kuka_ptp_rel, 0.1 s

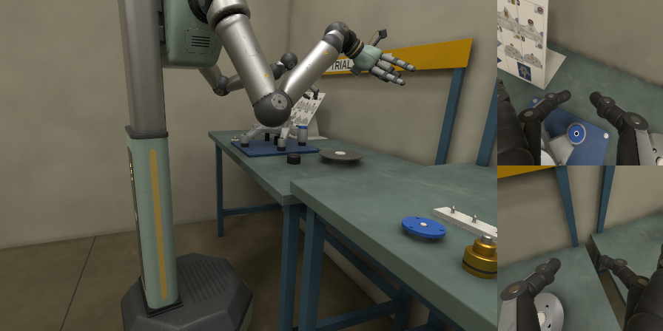R joints 9 27 4 126 -14 -84 134, 611 -401 1112, 76 -35 -54, -43 -90 -1, 54, tips 0 -37 145, 23 102 129, 0 35 146, -23 102 130. L joints 40 17 -54 99 27 -87 127, 691 85 1032, 73 15 -67, 20 -98 1, 26, tips 0 23 145, 23 -101 130, 0 -21 147, -23 -102 129. Torso joints 814. Base. Camera -255 -1037 1088, 45 85 -28, 88 -47 1

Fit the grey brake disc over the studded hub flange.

R: PTP_REL {A1 -0.04, A2 -0.08, A3 0.11, A4 0.03, A5 -0.03, A6 0.03, A7 -0.08}
R: GRIP(54.5)
L: PTP_REL {A1 0.05, A2 0.02, A3 -0.09, A4 0.02, A5 0.02, A6 -0.05, A7 0.05}
L: GRIP(25.5)
SET_base({forward 2.3, left -5.0, turn_left 0.37})
